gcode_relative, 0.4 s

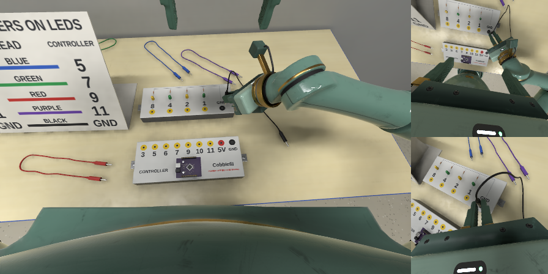R 472 -68 99, 47 46 -75, 67 -74 -4, 9. L 412 -18 344, 0 0 -100, 0 -100 0, 110. Base. Head 0 66. Camera 182 0 473, 41 0 -91, 0 -100 0

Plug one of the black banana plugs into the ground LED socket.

T1 G91 G1 X1.4 Y5.4 Z-10.4 A0.7 B-3.4 C1.9 S0.0
